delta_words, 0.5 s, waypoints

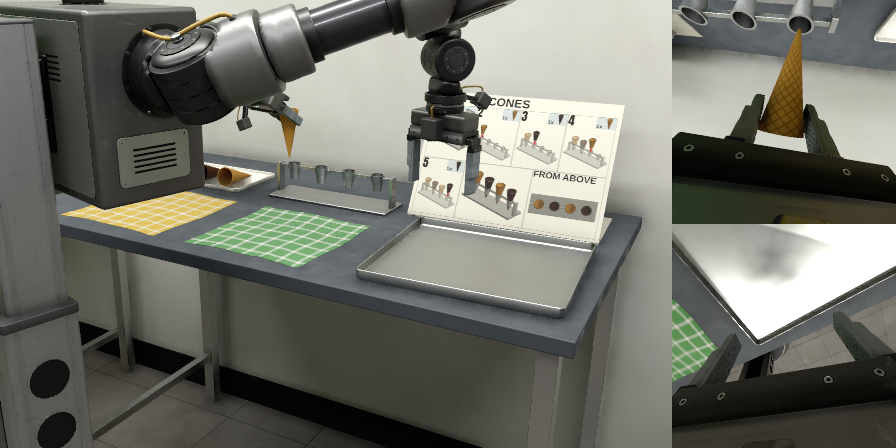R 184 335 1227, 0 100 0, 71 0 -70, 110. L -110 325 1747, 57 57 58, -72 1 70, 46. Base. Camera 1369, 0 32 95, 100 0 0

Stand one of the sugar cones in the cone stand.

R right 0 L right 13 down 39 away 13 tipaway 0 close 2 B500500500
